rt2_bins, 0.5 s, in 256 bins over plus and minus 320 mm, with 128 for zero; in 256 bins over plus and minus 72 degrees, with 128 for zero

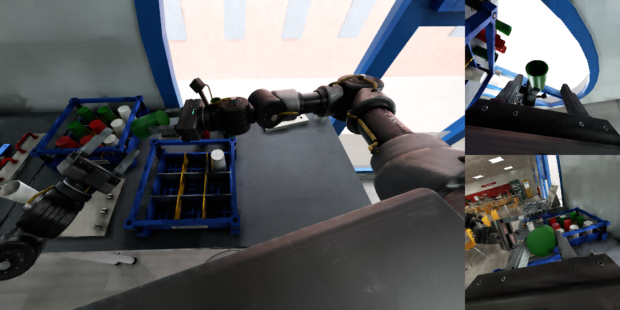R 506 65 1120, 35 92 -15, 94 -35 -1, 49. L 479 167 1098, 65 -74 17, 10 31 95, 76. Base. Head -17 54. Camera 119 -22 1450, 56 -17 -81, -29 -96 0

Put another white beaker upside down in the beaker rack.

0 127 114 111 70 151 113 165 131 177 115 179 103 99 79 128 128 128 128 128
